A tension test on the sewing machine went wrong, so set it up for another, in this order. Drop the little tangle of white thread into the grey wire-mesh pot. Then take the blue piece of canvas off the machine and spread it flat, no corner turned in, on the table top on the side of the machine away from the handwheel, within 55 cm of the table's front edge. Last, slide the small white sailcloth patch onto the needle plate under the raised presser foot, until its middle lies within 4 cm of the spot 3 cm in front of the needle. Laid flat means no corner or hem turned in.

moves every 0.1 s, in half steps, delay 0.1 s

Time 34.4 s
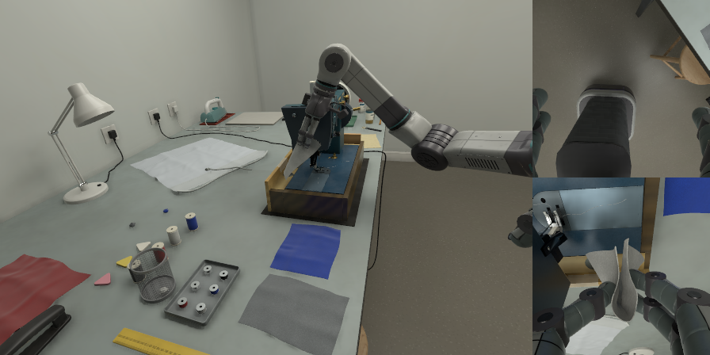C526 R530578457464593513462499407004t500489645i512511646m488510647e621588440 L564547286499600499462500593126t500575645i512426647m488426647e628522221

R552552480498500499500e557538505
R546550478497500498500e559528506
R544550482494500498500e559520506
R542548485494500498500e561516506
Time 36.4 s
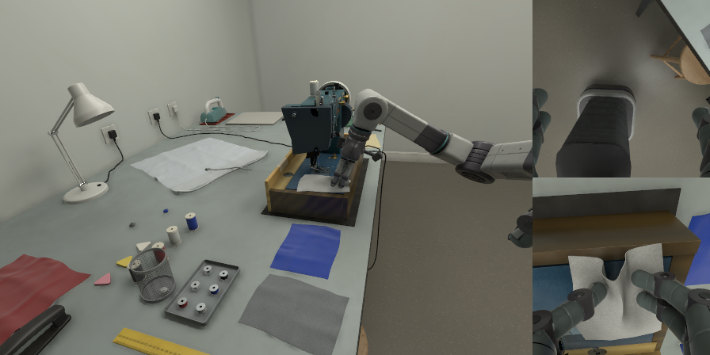C526 R550607449466594508463495407035t500473645i512523645m488527647e650599441 L564546286499600499462500593126t500575645i512426647m488426647e628522221

Rt500489500i500516502
Rt500492500i500514502
Ri500512502
Rt500498500i500506501m500498499
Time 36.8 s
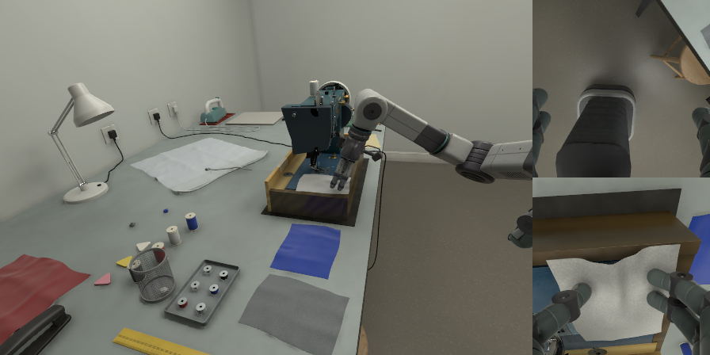C526 R550607450466594508463495407052t500463645i512533646m488531647e650599441 L564546286499600499462500593126t500575645i512426647m488426647e628522221

Rt500508499i500496500m500494498
Rt500515498i500490499m500489498
R506504509501500503500t500513498i500491500m500493499
R516504526503500507500t500501500i500498500m500502500
R526504537505500511500t500490502i500506502m500511502
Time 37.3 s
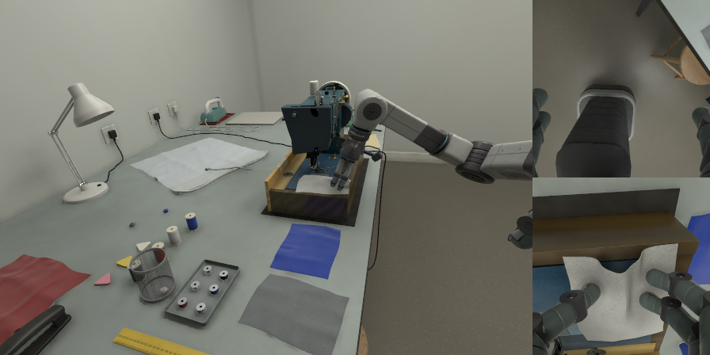C526 R550607450465593508463494407033t500475643i512528645m488523645e652601441 L564547286500600499462500593126t500575645i512426647m488426647e628522221

R529502542505500511500t500488502i500507501m500513501
R527504545505500511500i500505501m500509501
R527506545505500511500
R527506545505500511500i500498501
